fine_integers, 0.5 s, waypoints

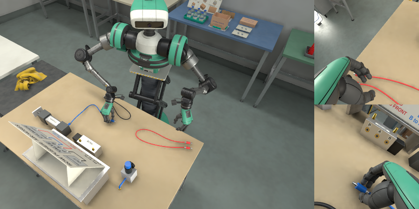R 405 -139 16, 3 17 -98, 98 -18 0, 16, tips 15 32 125, 24 63 125, 7 63 125, -9 40 66, -22 39 60. L 428 332 207, -2 -43 -90, -63 -70 34, 24, tips 15 -27 125, 24 -66 125, 6 -67 125, -10 -40 66, -21 -39 60. Base. Camera 1157 410 1184, -64 -18 -74, -32 95 4
40543,-13917,1556,-23188,-19375,-2110,1633,1508,3196,12471,2414,6321,12541,656,6338,12456,-948,3991,6581,-2165,3875,5978,42766,33165,20689,25555,-9093,1804,2445,1528,-2727,12456,2389,-6637,12535,617,-6708,12498,-988,-4007,6616,-2133,-3923,5962,0,0,0

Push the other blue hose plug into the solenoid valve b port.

40370,-13924,1337,-23153,-19332,-2077,0,1539,3744,12403,2326,5857,12525,658,5678,12541,-952,3992,6585,-2152,3869,5979,42778,33134,20680,25560,-9094,1796,2443,1539,-2706,12459,2357,-6633,12617,646,-6697,12577,-995,-4006,6626,-2097,-3896,6028,-1,6,-1
